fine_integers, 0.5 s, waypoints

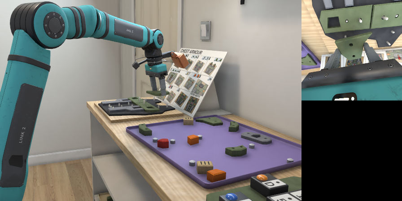R 596 579 92, 16 6 -99, -35 94 0, 66. Base. Camera 372 -739 333, 14 97 -21, 99 -14 0
59600,57928,9194,-5339,29255,425,6609,0,0,0

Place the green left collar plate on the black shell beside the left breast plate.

57087,71119,7802,-3337,29522,325,5602,7,20,0
